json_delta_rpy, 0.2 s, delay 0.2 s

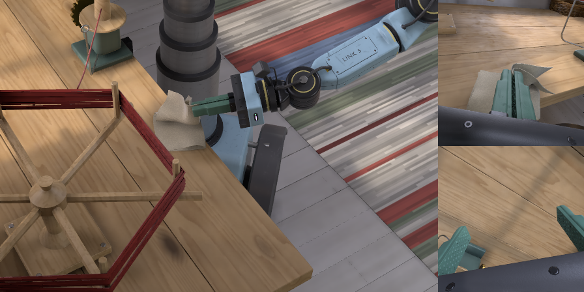R 398 -361 230, 0 0 -100, 0 -100 0, 110. L 365 108 58, 32 -93 -19, -95 -31 -9, 2. Camera 1360 322 1067, -66 -11 -74, -21 98 4

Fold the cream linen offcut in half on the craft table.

{"right": {"position": {"x": 0.0, "y": -0.1, "z": 0.0}}, "left": {"position": {"x": 4.9, "y": 1.1, "z": -3.6}, "rotation": {"roll": -3.3, "pitch": 9.4, "yaw": 1.0}, "grip": 0.00}}
